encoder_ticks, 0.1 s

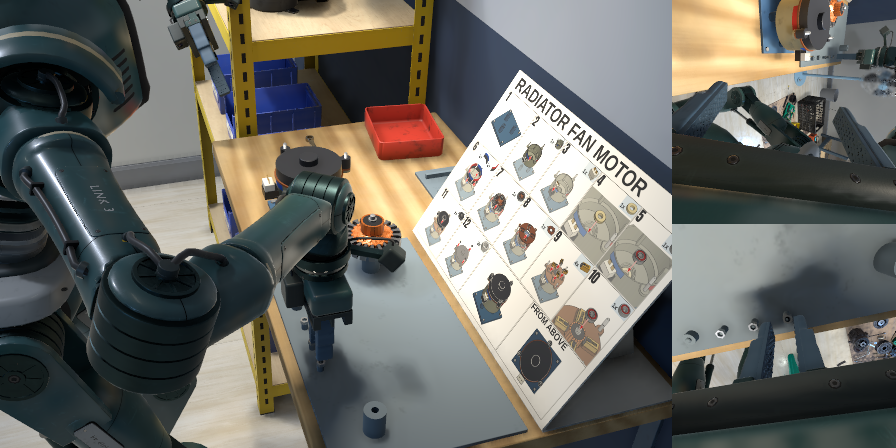R joints 73 78 -93 129 -105 78 -126, 320 -306 52, 0 0 -100, -1 -100 0, 21. L joints 128 113 -131 134 -59 64 -172, 289 246 178, 19 -79 -59, -24 -62 75, 110. Torso joints 429. Base. Camera 139 -965 711, 24 78 -57, 96 -29 1
2884,2935,992,3521,853,2932,615,21,3499,3338,557,3573,1374,2772,89,110,429,0,0,2048

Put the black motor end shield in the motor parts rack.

2915,2879,1024,3540,886,2993,679,27,3499,3338,557,3573,1374,2772,89,110,429,0,0,2048
